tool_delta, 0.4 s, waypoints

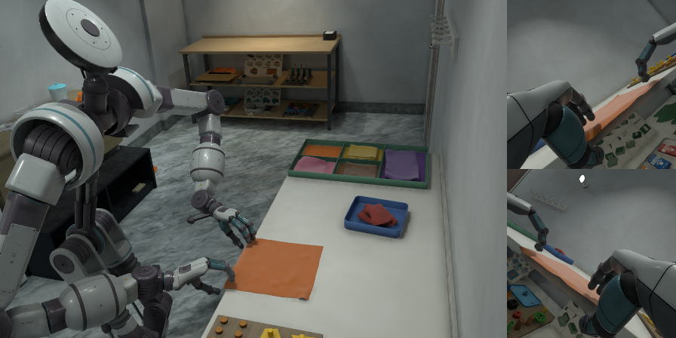R -179 1019 1190, 69 71 13, 70 -71 13, 52, tips 21 22 153, 30 94 154, 6 95 154. L -110 1018 1417, 52 70 -49, -51 71 48, 52, tips 21 -22 153, 30 -95 154, 6 -95 154. Base. Camera 1024, -3 45 89, 100 7 0

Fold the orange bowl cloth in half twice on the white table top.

R494512515500500500497t500502500i500498500m500499500 L494487514500500500497t500498499i500502500m500501500 B500500500
